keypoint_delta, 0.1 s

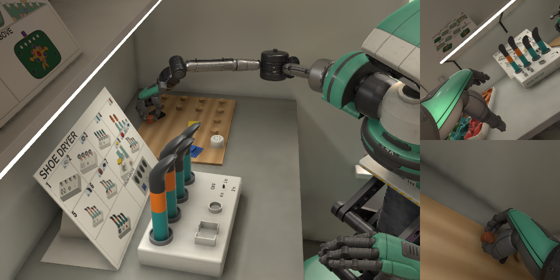R -208 765 1337, 0 100 0, -97 0 24, 22, tips 15 28 124, 24 65 125, 6 66 125, -10 41 58, -21 40 52. L 252 605 521, -59 79 18, 75 62 -24, 96, tips 15 12 123, 21 -106 124, 4 -106 125, -13 -107 122, -28 -104 102. Base. Camera 806, 0 54 84, 100 -1 0

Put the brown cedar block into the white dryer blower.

R505471496486499504516499496t499508498i500497499m500496499r500500500l500500499 L500500500 B500500500
